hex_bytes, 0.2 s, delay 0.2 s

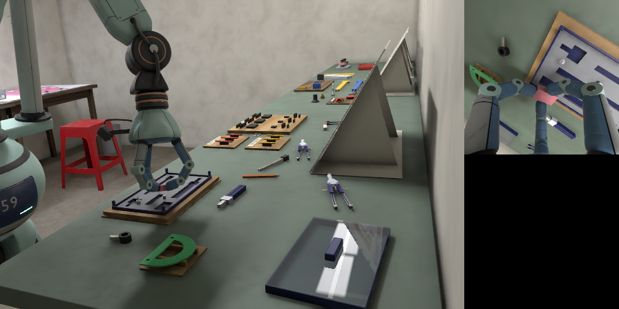R -153 270 713, 2 96 -28, 41 25 88, 21, tips 0 -18 131, 16 8 132, -17 9 132. Base. Camera 316, -2 28 96, 100 7 0

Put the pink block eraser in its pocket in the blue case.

800800800800800800F578008008008008008007FF80F7F7800800800
